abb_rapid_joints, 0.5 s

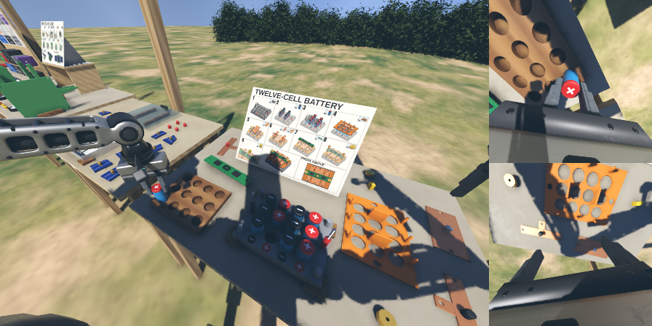R joints 128 79 -121 107 -82 94 -71, 381 -400 182, 0 0 -100, 99 12 0, 110. L joints 103 73 -115 110 89 -76 64, 390 349 69, 0 0 -100, -45 89 0, 32. Torso joints 428. Base. Head 12 41. Camera 123 18 460, 74 16 -65, 21 -98 0
T_ROB_R: MoveAbsJ [127.6,79.1,-120.9,107.2,-81.8,93.8,-70.6], vmax, fine, tool0;
T_ROB_R: g_MoveTo 110.0;
T_ROB_L: MoveAbsJ [102.6,72.7,-115.3,110.4,88.9,-76.3,63.6], vmax, fine, tool0;
T_ROB_L: g_MoveTo 31.6;
Set_torso [428.4];
Set_base [0.0,0.0,0.0];
Set_head [11.9,40.8];

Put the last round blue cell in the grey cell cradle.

T_ROB_R: MoveAbsJ [127.9,79.0,-120.7,107.0,-81.6,94.2,-70.6], vmax, fine, tool0;
T_ROB_L: MoveAbsJ [109.1,64.3,-114.4,119.1,93.8,-79.9,79.3], vmax, fine, tool0;
T_ROB_L: g_MoveTo 20.6;
Set_torso [425.4];
Set_base [-0.1,0.0,0.0];
